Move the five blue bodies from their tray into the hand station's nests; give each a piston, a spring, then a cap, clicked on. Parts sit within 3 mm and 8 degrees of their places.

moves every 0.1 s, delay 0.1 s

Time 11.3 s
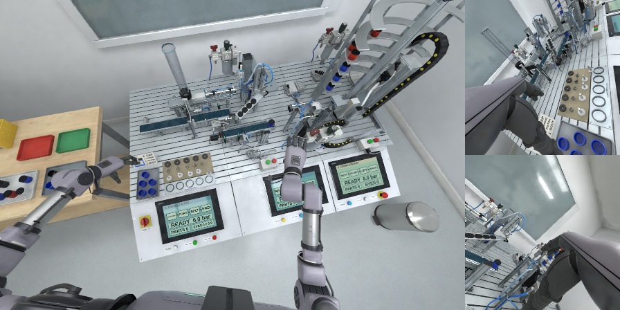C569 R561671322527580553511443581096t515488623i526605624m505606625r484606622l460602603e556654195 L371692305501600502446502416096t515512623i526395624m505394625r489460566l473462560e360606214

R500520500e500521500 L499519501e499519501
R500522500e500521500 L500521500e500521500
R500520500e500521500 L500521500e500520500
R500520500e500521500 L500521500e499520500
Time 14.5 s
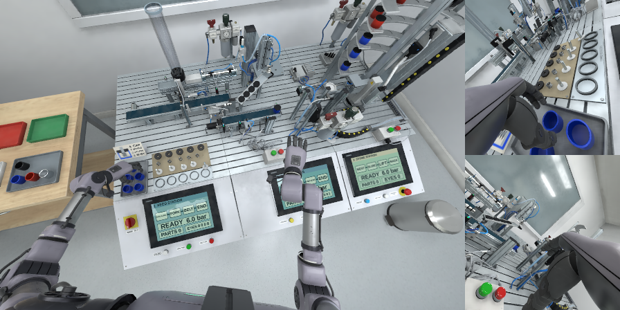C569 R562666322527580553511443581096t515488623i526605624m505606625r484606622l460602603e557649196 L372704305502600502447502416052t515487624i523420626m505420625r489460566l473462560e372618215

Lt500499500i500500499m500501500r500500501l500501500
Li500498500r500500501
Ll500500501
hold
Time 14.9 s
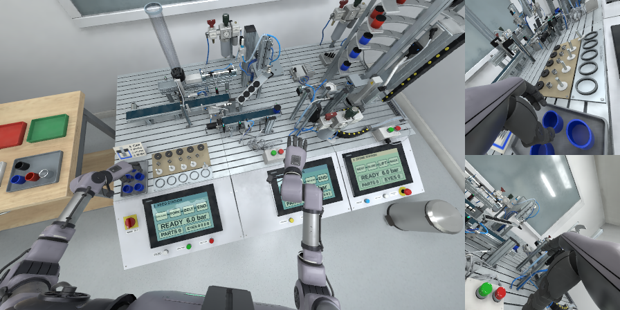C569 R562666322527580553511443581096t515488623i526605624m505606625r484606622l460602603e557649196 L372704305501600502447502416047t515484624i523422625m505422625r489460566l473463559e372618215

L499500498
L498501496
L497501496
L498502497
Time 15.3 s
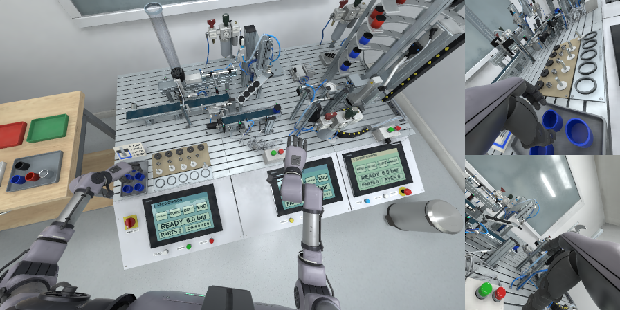C569 R562666322527580553511443581096t515488623i526605624m505606625r484606622l460602603e557649196 L371704304501600502447502416049t515485624i523421626m505422625r489460566l473462560e372618215

L499505498
L500510499
L500512500
L500511500t500497500i500502500m500502500
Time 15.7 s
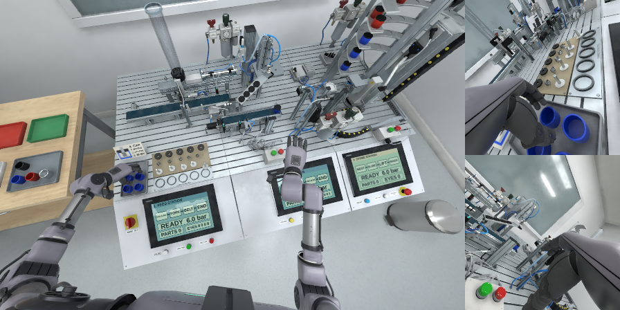C569 R562666322527580553511443581096t515488623i526605624m505606625r484606622l460602603e557649196 L371707303502600502447503416049t515485624i523421626m505422625r489460566l473462560e374620216

L500508500t500494500i500505500m500501500
L500505500i500505500
L500502500t500495500i499505500m500499500
Lt500496500i500505500
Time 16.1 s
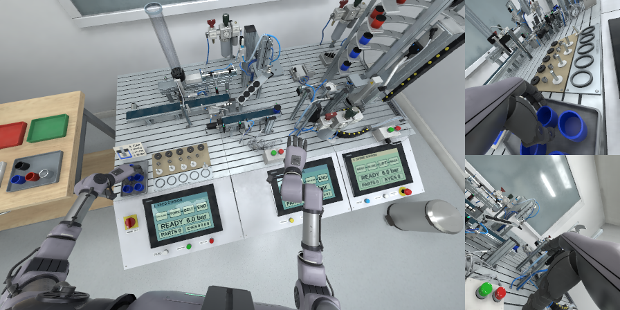C569 R562666322527580553511443581096t515488623i526605624m505606625r484606622l460602603e557649196 L371710303502600502447502415041t515480624i523426626m505423625r489460566l473462560e375622216

Lt500501500i500501500m500501500
Lt500495499i500503499m500504499r500500499l500500499
Lt501491498i500504499m500506499r500500497l500500497
Lt500493499m500503499
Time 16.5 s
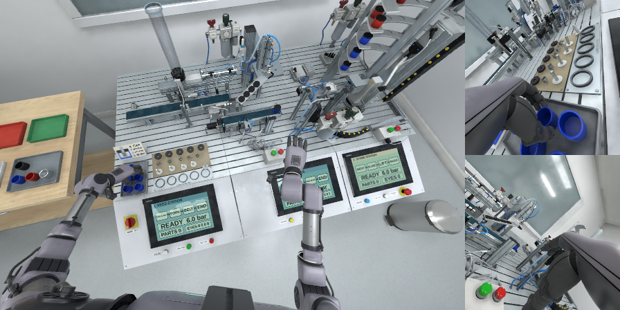C569 R562666322527580553511443581096t515488623i526605624m505606625r484606622l460602603e557649196 L371710303502600502447502416036t515478624i523428625m505425625r489460566l473462559e375622216

L500499500i500505499m500503500r500500497l500500497
L500493500t501493499i499506499r500500497
L501486500t501491499i499507499m500503500r500500497l500500498
L507479498500501500500t501489498m500503499r500500497l500500498
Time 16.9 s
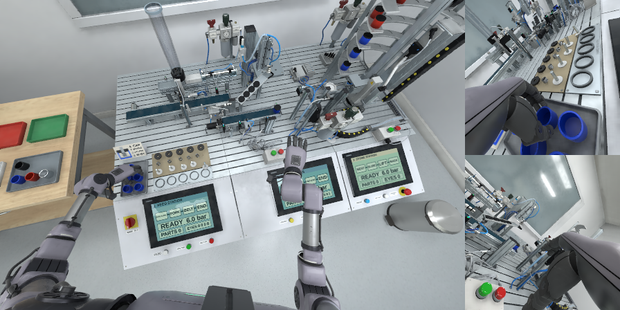C569 R562666322527580553511443581096t515488623i526605624m505606625r484606622l460602603e557649196 L371709303502600502447503416034t515477624i523428625m505427625r489460562l473462556e375621216

L517477496t501488498i499508499m500504499r500499497l500499498
L532483493500503500500m500505499r500499497l500499498
L543491490500504499500t502488497i499509498l500499498
L546497490500504499500r500499498l500499498
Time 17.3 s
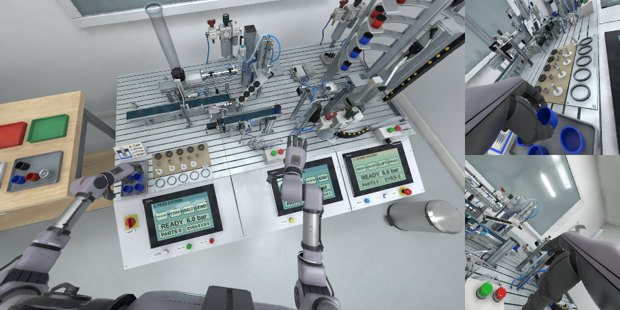C569 R562666322527580553511443581096t515488623i526605624m505606625r484606622l460602603e558649196 L381700301501600502444502417033t514476624i523429626m505427625r488459558l473462553e371616208

L540499491500503500500
L532500493500502500500r500499499l500499499
L523501495500502499500r500499499
L514502497i499508499
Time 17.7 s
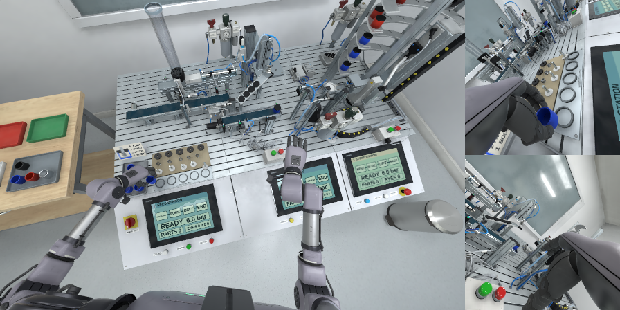C569 R562666322527580553511443581096t515488623i526605624m505606625r484606622l460602603e557649196 L397700297501600502441502420033t515477624i523429625m505428625r488458556l472460551e376622203

L508501499500501500500
L504501499
hold
hold
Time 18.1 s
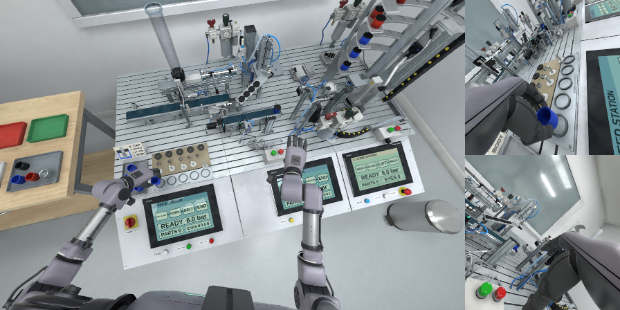C569 R562666322527580553511443581096t515488623i526605624m505606625r484606622l460602603e557649196 L400700297502600502439503420033t515477624i523429626m505428625r488457555l472460551e378623202

Lt502489498m500504499
Li499508498
hold
Li499507498m500503499
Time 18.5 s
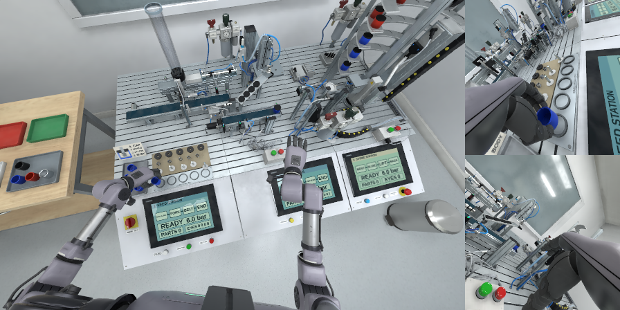C569 R562666322527580553511443581096t515488623i526605624m505606625r484606622l460602603e557649196 L400700297502600502439503420033t515477624i523429626m505428625r488457555l472460551e378623202

hold
L500501500
L501509499
L502517499
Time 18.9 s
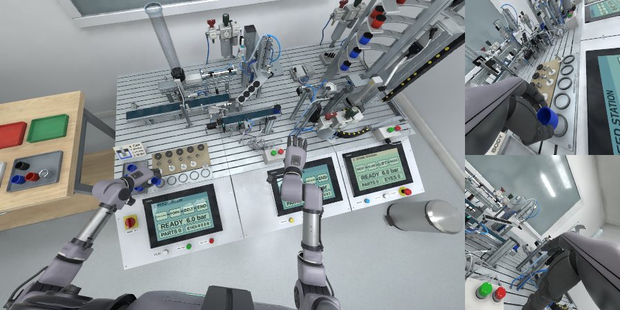C569 R562666322527580553511443581096t515488623i526605624m505606625r484606622l460602603e557649196 L400702297502600502439503420033t515477624i523429625m505428625r488457555l472460551e379624202

L502517499
L500511500
L499507500
L499507500
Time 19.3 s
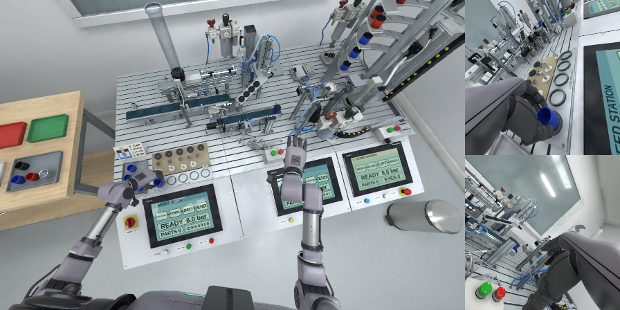C569 R562666322527580553511443581096t515488623i526605624m505606625r484606622l460602603e557649196 L400707296502600502439503420033t515477624i523429625m505428625r488457555l472460551e383628203

L500506501
L499504501
L500503499
L502501498t501491498i500506499
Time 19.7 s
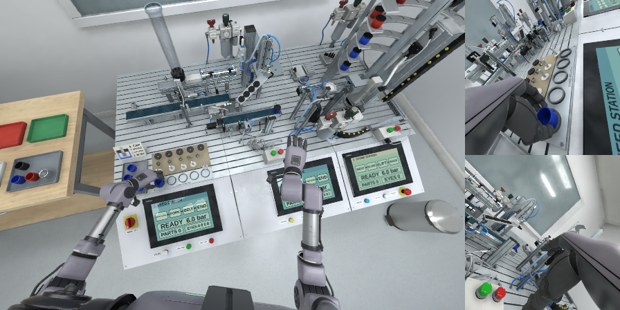C569 R562666322527580553511443581096t515488623i526605624m505606625r484606622l460602603e557649196 L400709297502600502440503420033t515477624i523429625m505428625r488457555l472460551e385629203

Lt500497500i500502500m500501500
L500500500t500501500i500499500m500499500
hold
Lt500501500i500499500m500499500
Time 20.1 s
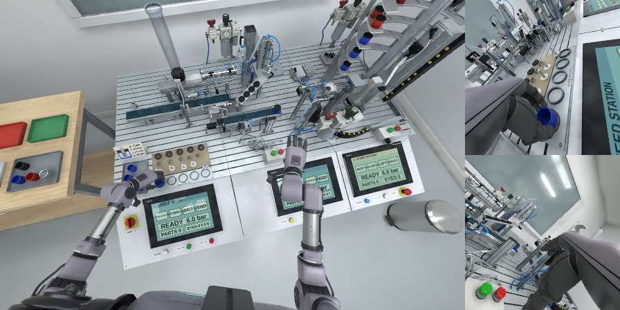C569 R562666322527580553511443581096t515488623i526605624m505606625r484606622l460602603e558649196 L401709296502600502439503420036t515478624i523428626m505427625r488457555l472460551e385630203

Li500499500m500499500
Lt500503500i500497500m500497500
Lt500505500i500495500m500495500r500501503l500501502
Lr500501505l500502505
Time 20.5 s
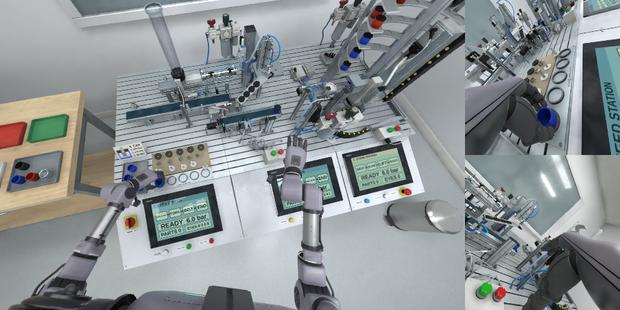C569 R562666322527580553511443581096t515488623i526605624m505606625r484606622l460602603e557649196 L401709296502600502439503420042t515481624i523424626m505423625r488458556l472460551e385630203

Lm500499500r500501506l501502505
L499498500t500502500m500499500r500501506l500501505
L500491500i500499500r500501505l500500504
L497485499
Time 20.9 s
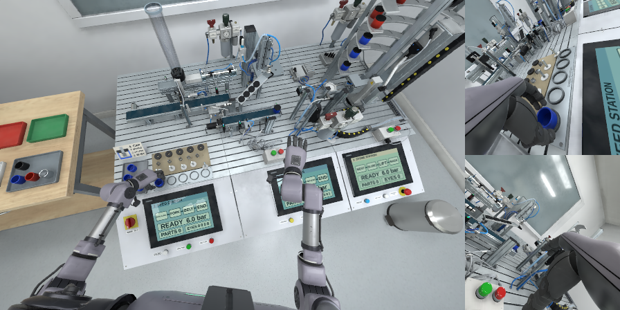C569 R562666322527580553511443581096t515488623i526605624m505606625r484606622l460602603e557649196 L401708296502600502440503420048t515484624i523422626m505421625r489459564l473462558e384628203

L490481498500499500500r500501502
L479481496500498500500
L466487493500497500500
L458495492500496500500
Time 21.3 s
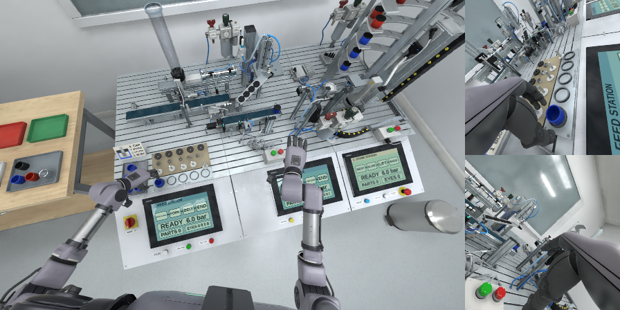C569 R562666322527580553511443581096t515488623i526605624m505606625r484606622l460602603e558649196 L392701295501600502442502419048t515485624i523422626m505421625r489460566l473462559e372617203

L459500492500496500500
L466503493500497500500
L474506495500498500500
L482508496500498500500
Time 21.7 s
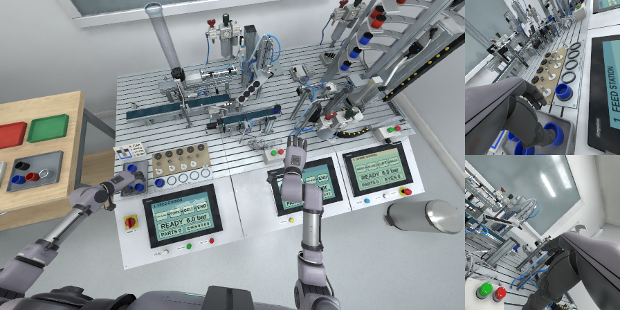C569 R562666322527580553511443581096t515488623i526605624m505606625r484606622l460602603e558649196 L377702292502600502446503416049t515485624i523422626m505421625r489460566l473462559e365607206

L491507498
L497505499
L499503500
hold
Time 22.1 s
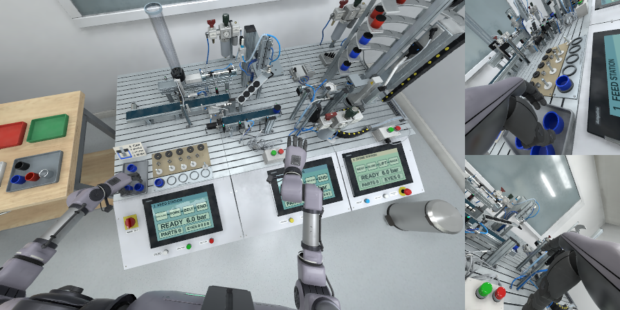C569 R562666322527580553511443581096t515488623i526605624m505606625r484606622l460602603e557649196 L374704291502600502447503416049t515485624i523422626m505421625r489460566l473462559e366608206

hold
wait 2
L498500497
L497501495
L497501495
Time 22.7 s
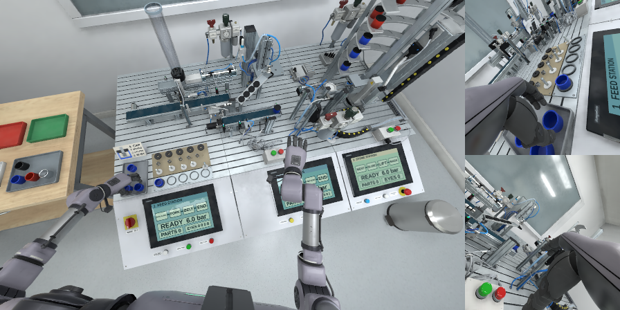C569 R562666322527580553511443581096t515488623i526605624m505606625r484606622l460602603e557649196 L373704290501600502446503416049t515485624i523422626m505421625r489460566l473462559e365607206

L498501496
L499505498
L499510499
L501512500
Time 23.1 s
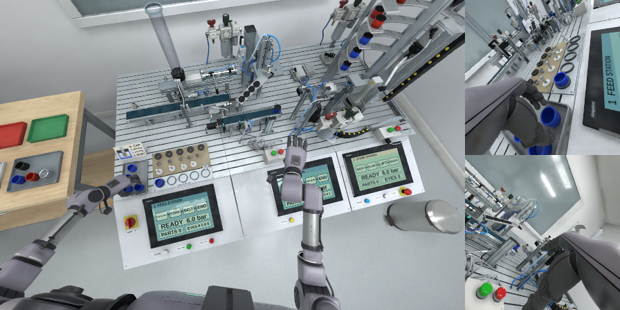C569 R562666322527580553511443581096t515488623i526605624m505606625r484606622l460602603e558649196 L373706289501600502447503416049t515485624i523422626m505421625r489460566l473462559e366609205

L500511500t500498500i500502500m500501500
L500508500t500495500i499506500m500505500
L500505500i500501500m500500501
L500502500t500495500
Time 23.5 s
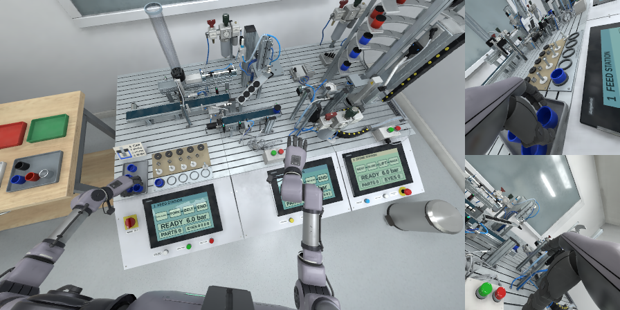C569 R562666322527580553511443581096t515488623i526605624m505606625r484606622l460602603e557649196 L373710289502600502446503416042t515481624i523425626m505424625r489460566l473462559e369613205

Lt500496500m500497500
Lt500496500
Lt501497499i500504499m500504499
Lt500499500i500503500m500502500
Li500505500m500504500
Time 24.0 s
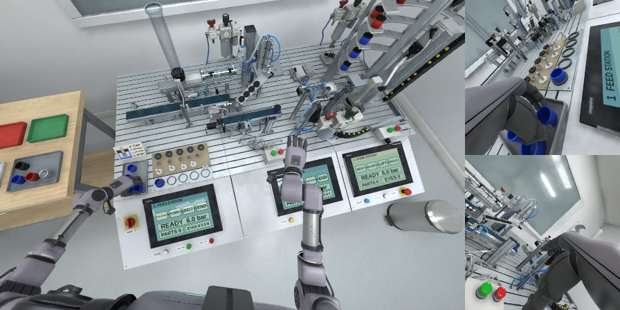C569 R562666322527580553511443581096t515488623i526605624m505606625r484606622l460602603e557649196 L373710289501600502446503416037t515476624i523425625m505423625r489460566l473462559e369613205

L500499500t500502500i500499500m500505500
L500493500i500499500
L501486501m500502500
L508480502t500492499i500505500r500500499
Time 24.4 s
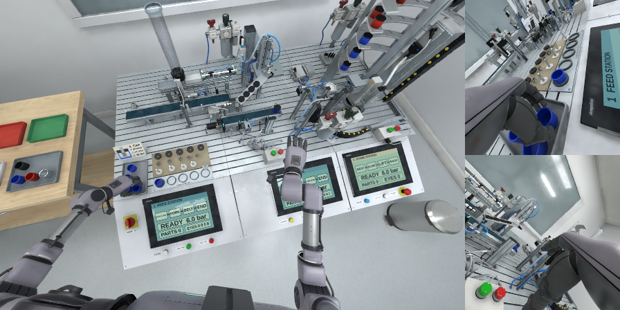C569 R562666322527580553511443581096t515488623i526605624m505606625r484606622l460602603e557649196 L373707289501600502447503416038t515479624i523425626m505427625r489460566l473462559e367610205

L519477505500501500500t501486498i499508499m500503499r500500497l500500497
L535482508500502500500t500492499i500505499m500502499
L545490510500503500500t501492498i500504499m500505498r500500497
L551496511500503499500t501491498i500505499r500500497l500500498
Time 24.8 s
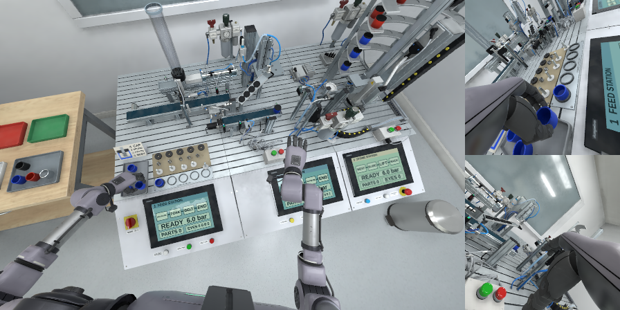C569 R562666322527580553511443581096t515488623i526605624m505606625r484606622l460602603e558649196 L386700292501600502444502417034t515476624i523428625m505426625r489460563l473462556e368610202

L550499512500503499500t501489498m500506499l500500498
L546500512501503500500t501488498i500506499m500506499r500500497l500500498
L541500510501503500500i499507499l500499498
L532500507500502500500t501488497m500507498r500499497l500499498
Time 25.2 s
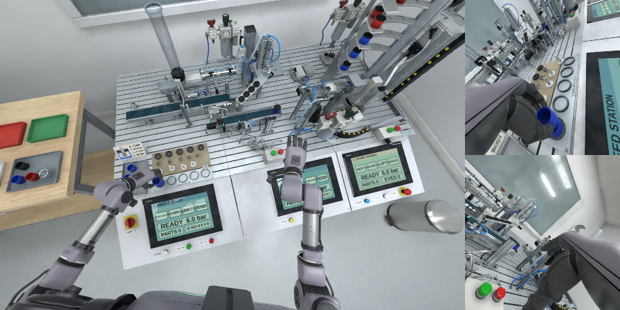C569 R562666322527580553511443581096t515488623i526605624m505606625r484606622l460602603e557649196 L406699297502600502441503420033t515476624i523428625m505427625r489460559l473462554e383627200

L523501506500501500500t501487497l500499498
L515501504500501500500l500499498
L508501502r500499499
L503501501t502486497l500499499
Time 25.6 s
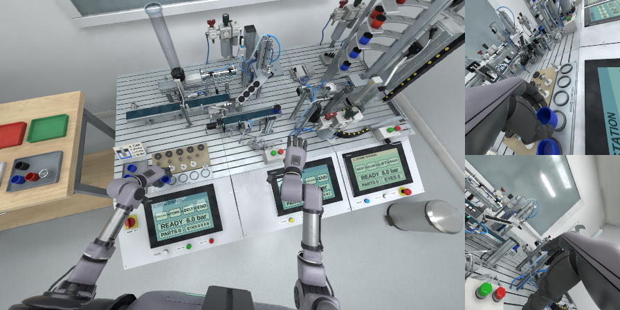C569 R562666322527580553511443581096t515488623i526605624m505606625r484606622l460602603e557649196 L413700298501600502440503420033t515476624i523428625m505427625r488459557l472461552e390633201

L501501500m500507498r500499499
Li499508498r500499499
Lt501485496r500499499
hold
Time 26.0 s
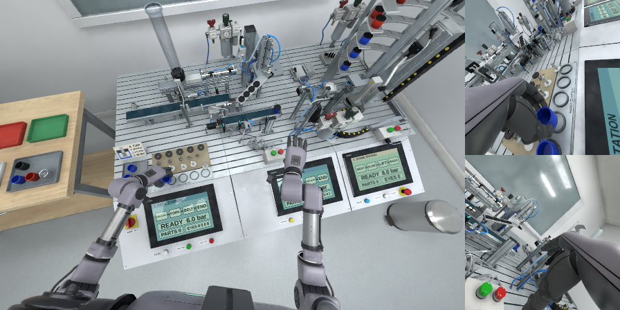C569 R562666322527580553511443581096t515488623i526605624m505606625r484606622l460602603e557649196 L414700299502600502440503420033t515476624i523428625m505427625r488457556l472460551e391634201

Lm500508498
Lt502484496
hold
L501500500
L503501501
L506502503
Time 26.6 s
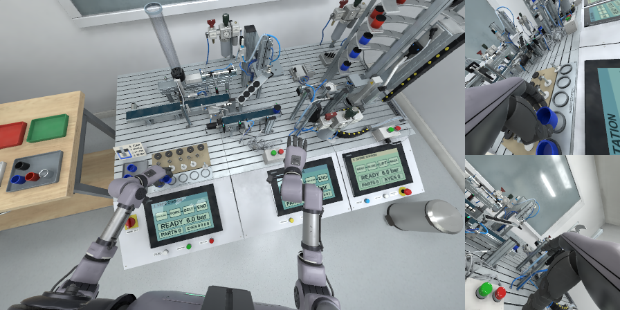C569 R562666322527580553511443581096t515488623i526605624m505606625r484606622l460602603e557649196 L414700299502600502440503420033t514475624i523428625m505427625r488457555l472460551e392634201

L504509502
L501516501
L500515500
L500511500
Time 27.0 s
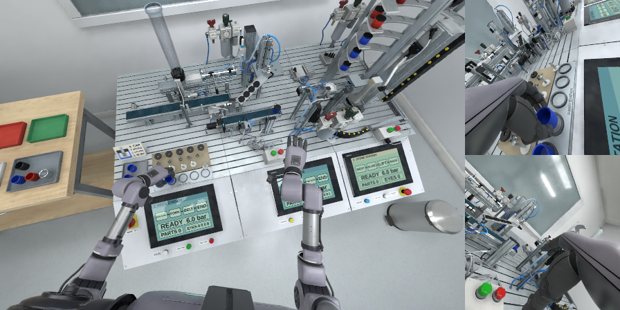C569 R562666322527580553511443581096t515488623i526605624m505606625r484606622l460602603e557649196 L416705299502600502440503420033t514475624i523428625m505427625r488457555l472460551e396637202

L500508500
L500507500
L499505501
L499505501
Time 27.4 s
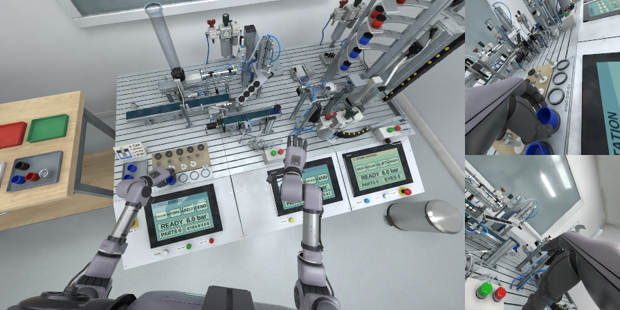C569 R562666322527580553511443581096t515488623i526605624m505606625r484606622l460602603e557649196 L416708299502600502440503420033t514475624i523428625m505427625r488457555l472460551e398638203

L501504499
L502501498t502488497i500506499m500506498
Lt501496499i500502499m500502499
L500500500t500501500i500499500m500499500
